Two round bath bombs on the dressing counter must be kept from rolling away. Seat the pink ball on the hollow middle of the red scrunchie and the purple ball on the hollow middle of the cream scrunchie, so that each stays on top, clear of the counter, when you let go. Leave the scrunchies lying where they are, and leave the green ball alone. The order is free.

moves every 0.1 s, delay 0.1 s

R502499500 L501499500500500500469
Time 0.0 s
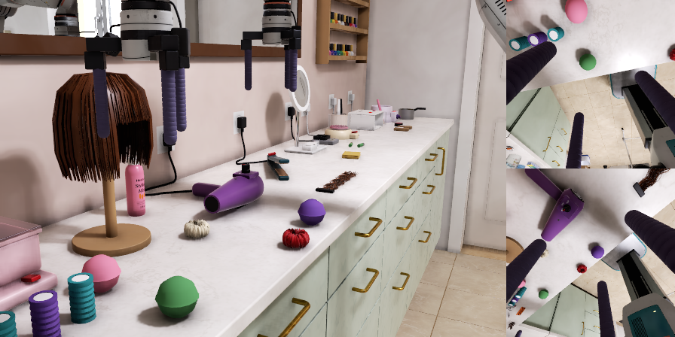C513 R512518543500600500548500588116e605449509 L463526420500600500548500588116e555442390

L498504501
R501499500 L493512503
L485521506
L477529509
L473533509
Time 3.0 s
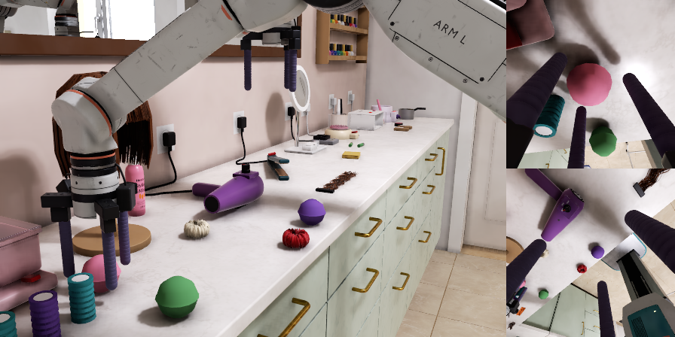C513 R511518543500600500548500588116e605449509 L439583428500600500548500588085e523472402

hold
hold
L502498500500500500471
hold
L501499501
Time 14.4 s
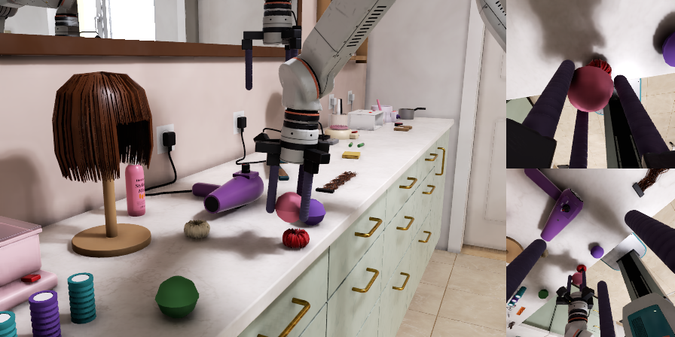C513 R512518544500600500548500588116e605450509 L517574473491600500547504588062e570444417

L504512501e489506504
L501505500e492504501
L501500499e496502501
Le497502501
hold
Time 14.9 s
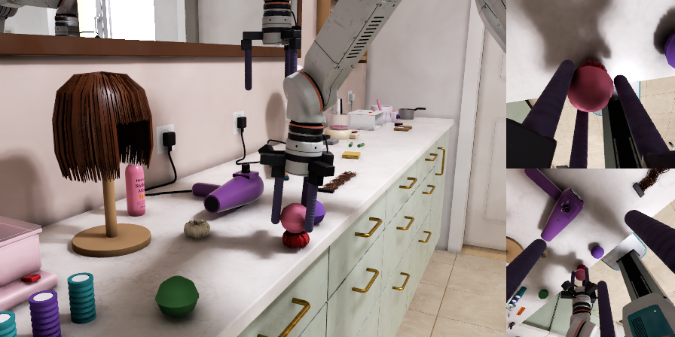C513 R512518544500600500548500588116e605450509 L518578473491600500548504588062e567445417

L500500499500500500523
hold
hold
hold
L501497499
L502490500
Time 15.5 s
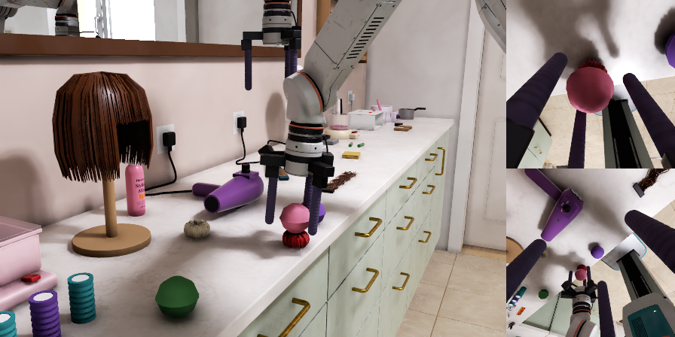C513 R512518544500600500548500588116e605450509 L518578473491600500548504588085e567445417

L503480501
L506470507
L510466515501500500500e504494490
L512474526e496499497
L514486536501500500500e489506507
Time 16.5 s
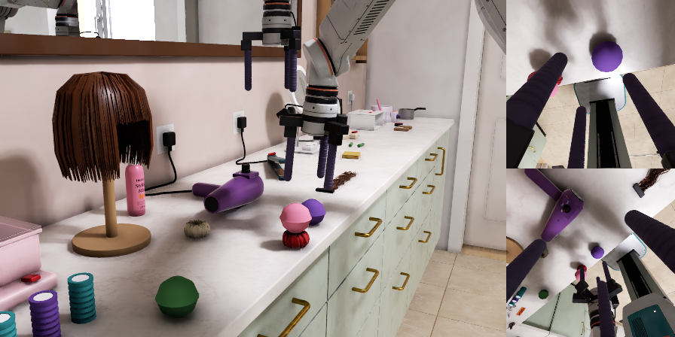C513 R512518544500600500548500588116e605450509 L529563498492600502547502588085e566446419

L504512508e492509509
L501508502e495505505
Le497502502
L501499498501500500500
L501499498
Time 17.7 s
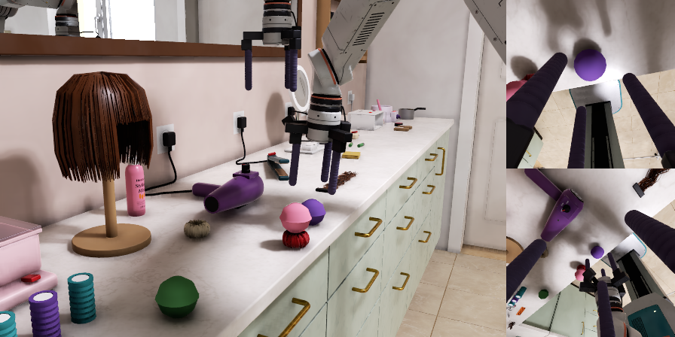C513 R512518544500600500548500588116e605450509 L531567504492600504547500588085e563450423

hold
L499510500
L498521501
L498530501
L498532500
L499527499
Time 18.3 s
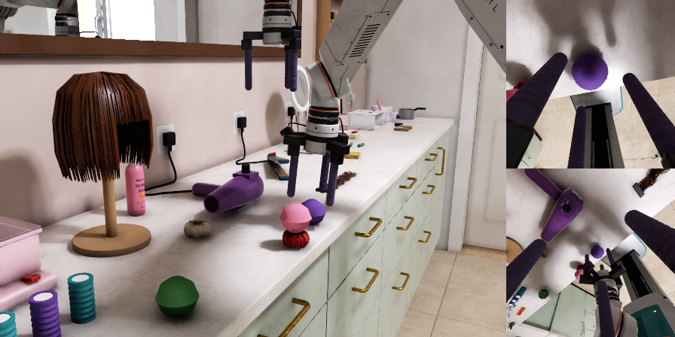C513 R512518544500600500548500588116e605450509 L530575505492600504547500588085e561453427

L498517499e488511506
L499508498
hold
hold
L501498500500500500471
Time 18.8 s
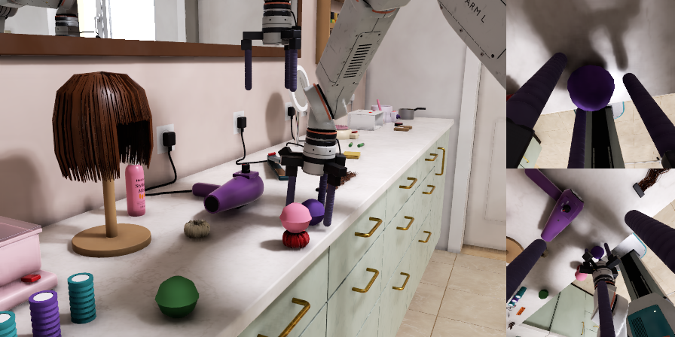C513 R512518544500600500548500588116e605449509 L530584505492600504547500588085e558457430

hold
L500499499
hold
hold
hold
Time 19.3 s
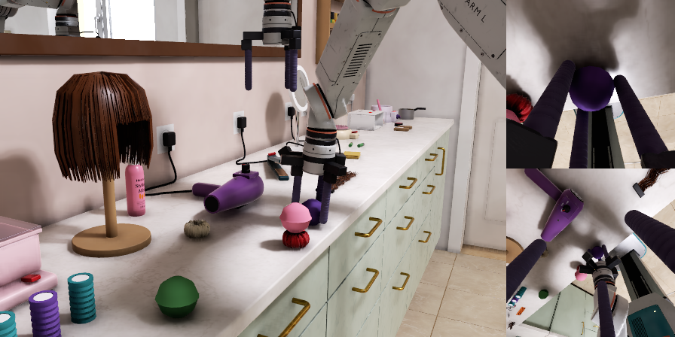C513 R512518544500600500548500588116e605449509 L530584505492600504547500588060e558457430

L501498499501500500494
L501490499
L502479499500500500500
L504469498
L505465498
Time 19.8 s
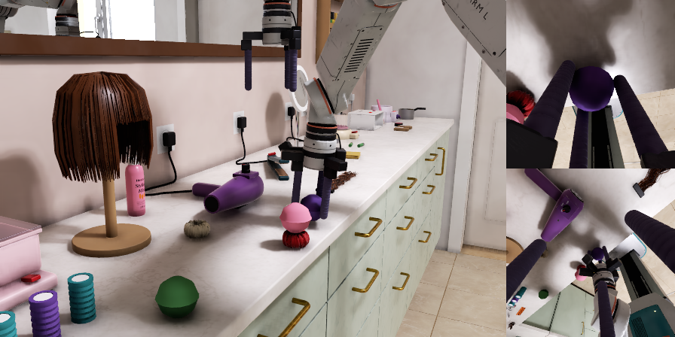C513 R512518544500600500548500588116e605449509 L530579505492600504547500588060e560453427

L503470498
L501479498
L500490498
L500497499
L501499499
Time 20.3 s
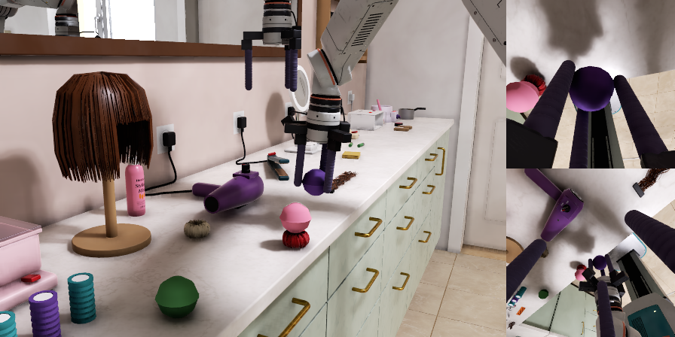C513 R512518544500600500548500588116e605450509 L531567504492600505547500588060e562450423

hold
hold
hold
L490499496
L479500493
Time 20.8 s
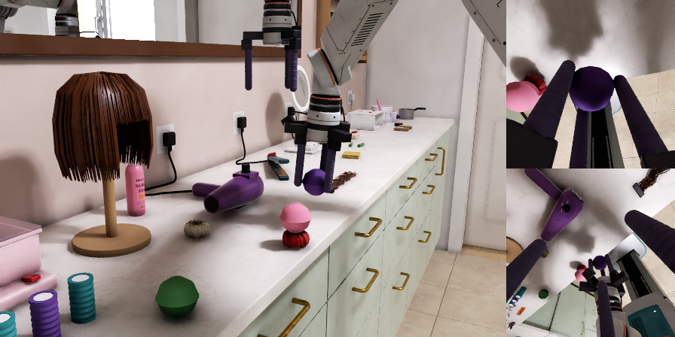C513 R512518544500600500548500588116e605449509 L531567504492600504548500588060e561450422

L469501489
L461501485e474509491
L457500484
L454499485
L453498486
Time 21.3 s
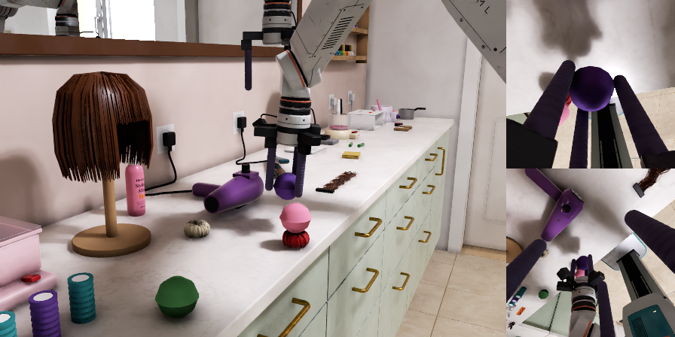C513 R512518544500600500548500588116e605449509 L511568498493600504548500588060e549454417

L453498485
L453497485
L452497486
L453502486
L456509486e474524496
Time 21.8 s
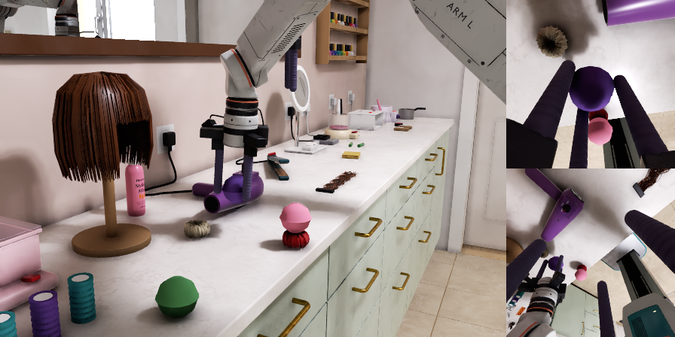C513 R512518544500600500548500588116e605449509 L486567491493600504548499588060e539460414

L466515490
L477519494
L489517497
L498511499
L502504499
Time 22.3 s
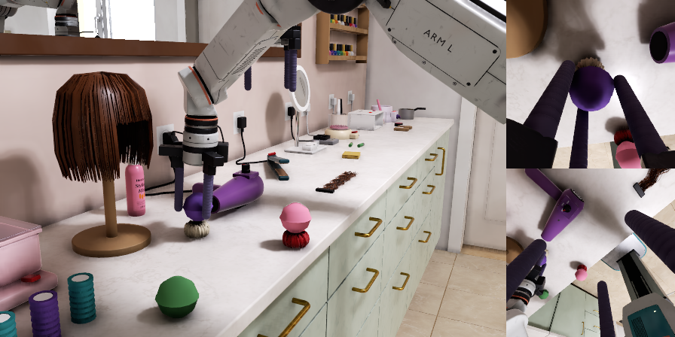C513 R512518544500600500548500588116e605449509 L469577487493600504547500588060e529470413

hold
hold
hold
L501501500500500500525
hold
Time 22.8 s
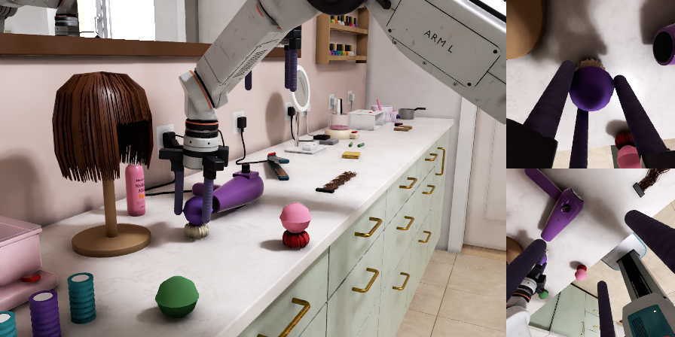C513 R512518544500600500548500588116e605449509 L470577487492600504547500588060e529470413

hold
hold
L501496499
L502487499
L503476498500500500531
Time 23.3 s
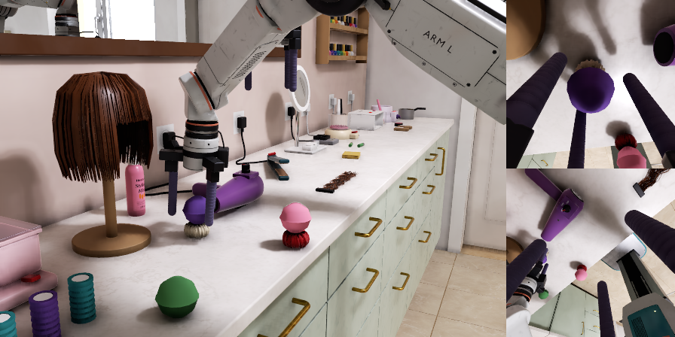C513 R512518544500600500548500588116e605449509 L470577487492600504547500588085e530470413

R502499499 L506463497
L511454495
L516453491e512481485
L518458489e511482483
L515470490e509487489
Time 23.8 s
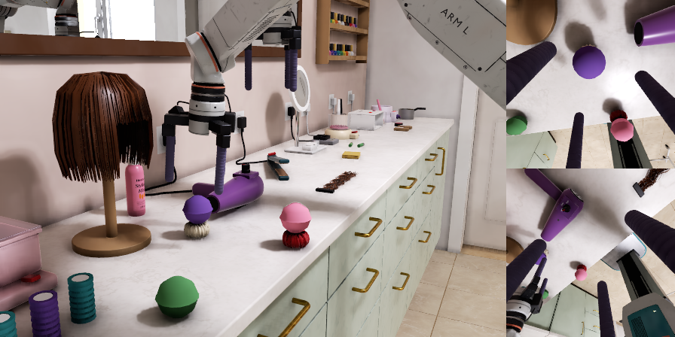C513 R512518544500600500548500588116e605449509 L474558485492600505547500588116e535460407

L511481493
L506491496
L502497499
hold
hold
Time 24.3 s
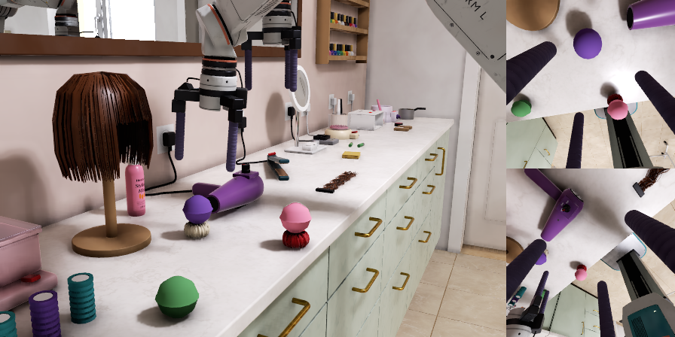C513 R512518544500600500548500588116e605450509 L479549482492600504547500588116e540455403

hold
hold
hold
L502499499
hold
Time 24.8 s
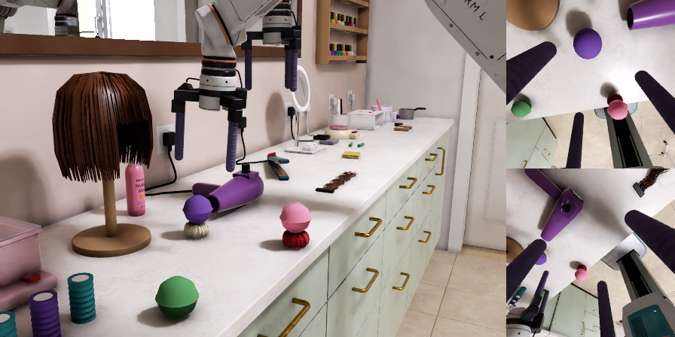C513 R512518543500600500548500588116e605449509 L479549482492600504547500588116e540455403

hold
hold
hold
hold
L501499500
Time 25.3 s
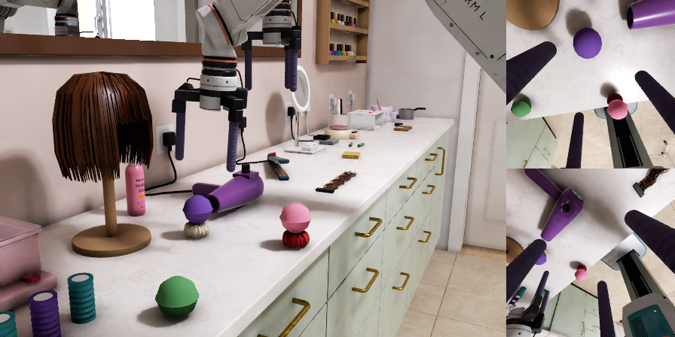C513 R512518543500600500548500588116e605449509 L479549482492600504547500588116e540455403

hold
hold
hold
hold
hold
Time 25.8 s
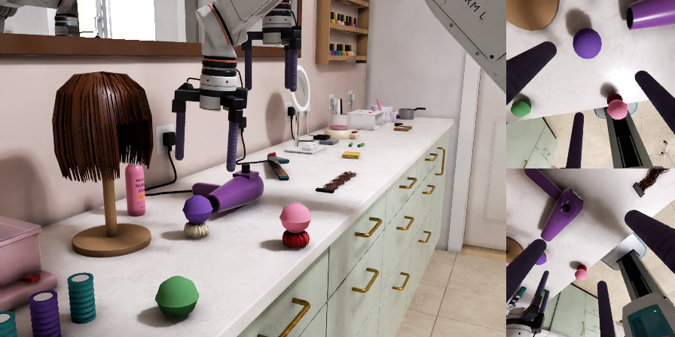C513 R512518543500600500548500588116e605449509 L479549482492600504547500588116e540455403

done
